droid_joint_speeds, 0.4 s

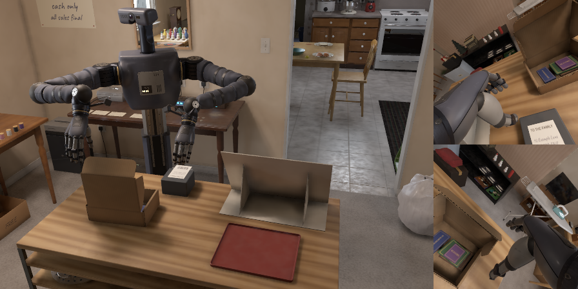R joints 89 53 -80 97 60 -81 61, 616 -285 291, -3 1 -100, 96 -27 -3, 96, tips 15 -13 123, 21 106 124, 4 107 125, -13 107 122, -28 104 102. L joints 83 40 -90 105 55 -55 60, 576 69 202, 1 -17 -99, -95 31 -6, 62, tips 15 -8 124, 21 -85 125, 4 -86 125, -12 -86 122, -28 -88 109. Torso joints 820. Base. Camera 2014 -47 945, -89 17 -43, 20 98 -3

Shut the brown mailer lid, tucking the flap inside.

[-0.12, -0.37, -0.07, -0.29, -0.21, -0.05, 0.33, 0.00, 0.000, 0.000, 0.000, 0.000, 0.000, 0.000, 0.000, 0.000, 0.000, 0.000, 0.000, 0.000, 0.000, 0.000, 0.000, -0.23, -0.55, 0.02, -0.77, 0.14, 0.29, -0.19, 0.35, 0.000, 0.000, 0.000, 0.000, 0.000, 0.000, 0.000, 0.000, 0.000, 0.000, 0.000, 0.000, 0.000, 0.000, 0.000, -0.001, 0.000, 0.000, 0.000]
